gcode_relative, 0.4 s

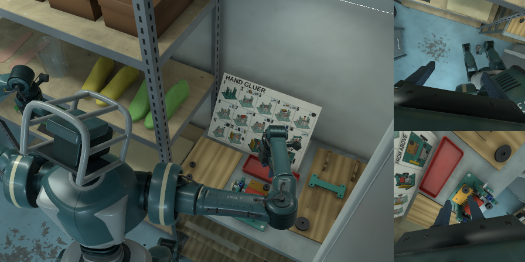R 315 -523 178, 0 1 -100, -88 -47 0, 38. L 229 221 432, 0 0 -100, -34 -94 0, 110. Base. Camera -504 -402 1421, 61 10 -79, 14 -99 -2

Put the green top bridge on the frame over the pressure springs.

T1 G91 G1 X13.9 Y-43.9 Z-26.4 A-0.3 B0.1 C-15.5 S42.4
